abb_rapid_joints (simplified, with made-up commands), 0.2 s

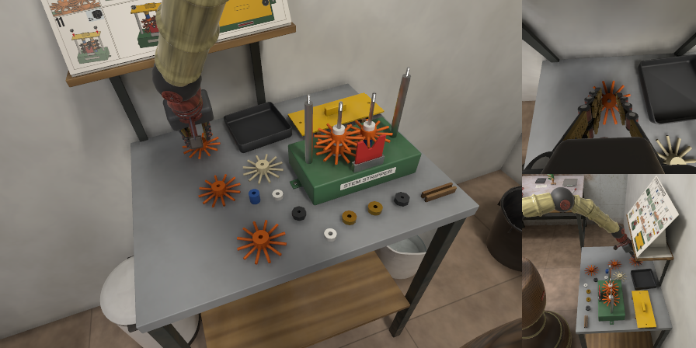R joints -26 43 35 60 -44 17 63, 799 318 56, 52 3 -85, 6 -100 0, 29. Torso joints 255. Base. Camera 125 263 545, 70 -9 -71, -24 -97 -11
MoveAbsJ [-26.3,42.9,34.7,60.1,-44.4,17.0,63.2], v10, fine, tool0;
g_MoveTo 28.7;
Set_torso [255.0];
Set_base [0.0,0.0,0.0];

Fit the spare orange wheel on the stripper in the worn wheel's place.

MoveAbsJ [-24.5,34.9,39.2,64.9,-46.9,17.1,66.8], v300, fine, tool0;
g_MoveTo 20.2;
Set_base [0.1,0.0,0.0];
